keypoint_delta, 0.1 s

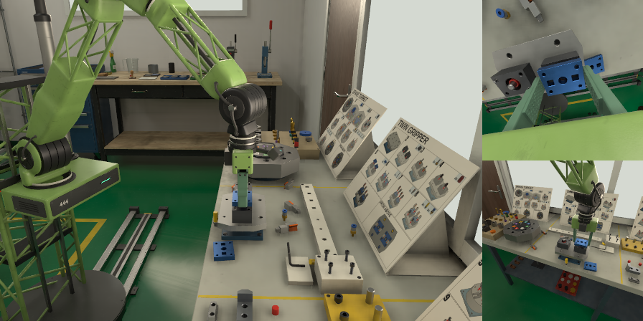R 4 417 845, 0 100 0, -2 0 -100, 65. Camera 535, 0 35 94, 100 0 0

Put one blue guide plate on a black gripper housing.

R500505500500501491500501508
